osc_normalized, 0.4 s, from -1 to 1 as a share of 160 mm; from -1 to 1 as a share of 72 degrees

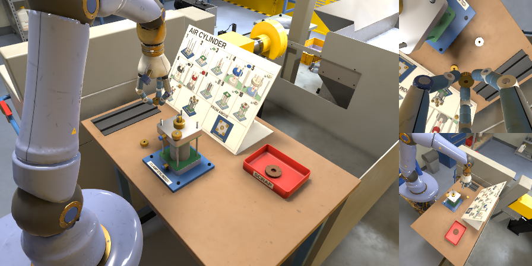R 466 195 157, 0 0 -100, -12 99 0, 21, tips 0 -18 146, 17 10 146, -16 9 146. Base. Camera 1 -407 646, 57 52 -64, 69 -72 3

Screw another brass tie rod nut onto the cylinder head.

[0.009, -0.145, 0.300, 0.003, -0.004, 0.195, 0.91, 0.000, -0.008, 0.004, 0.006, 0.001, 0.000, -0.011, 0.009, 0.003, 0.000, 0.000, 0.000]
